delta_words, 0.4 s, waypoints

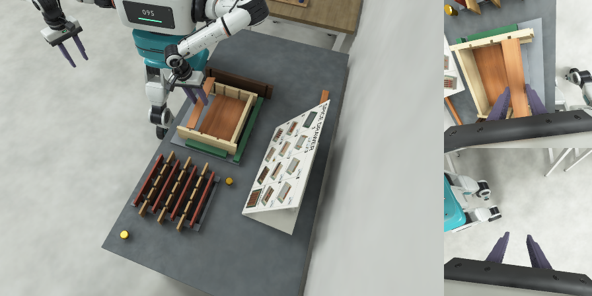R -596 822 906, 0 100 0, -68 0 -73, 47. L -89 912 760, 29 96 4, -90 26 34, 41. Base. Camera 1021, 0 86 51, 100 0 0

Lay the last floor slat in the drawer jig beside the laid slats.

R right 0 L down 10 away 1 close 10 B500500500
